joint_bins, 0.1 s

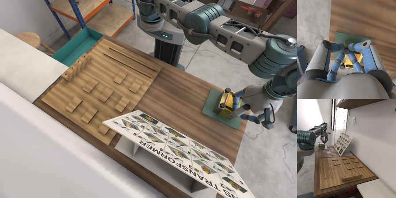R joints -13 -54 75 13 -23 91 -148, 406 552 96, 1 1 -100, -52 -86 -2, 23, tips 0 -21 157, 21 0 156, 0 21 157, -21 0 157. Torso joints 591. Base. Camera 758 335 617, -37 -21 -91, -51 86 1

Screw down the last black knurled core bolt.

126 131 122 137 129 126 127 39 128 128 128 129 128 128 128 128 128 128 128 128 128 128 128 128
